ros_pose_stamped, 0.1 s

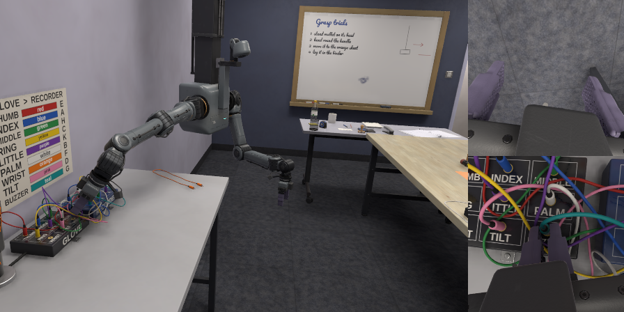R 44 -995 876, -49 -32 -81, -55 84 0, 11. L 489 49 614, 0 0 -100, 0 -100 0, 94. Base. Camera 992 -1809 1436, -39 88 -29, 91 42 5
right_pose: {position: {x: 0.0436, y: -0.9945, z: 0.8763}, orientation: {x: 0.272, y: -0.913, z: 0.088, w: 0.292}}
right_gripper: {position: 0.0106}
left_pose: {position: {x: 0.4891, y: 0.0485, z: 0.6142}, orientation: {x: 1.000, y: 0.000, z: 0.000, w: 0.000}}
left_gripper: {position: 0.0940}
base: {forward: 0.0000, left: 0.0000, turn_left: 0.000}

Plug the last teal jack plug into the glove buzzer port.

right_pose: {position: {x: 0.0430, y: -0.9938, z: 0.8738}, orientation: {x: 0.272, y: -0.913, z: 0.087, w: 0.292}}
right_gripper: {position: 0.0000}
left_pose: {position: {x: 0.4889, y: 0.0487, z: 0.6141}, orientation: {x: 1.000, y: 0.000, z: 0.000, w: 0.000}}
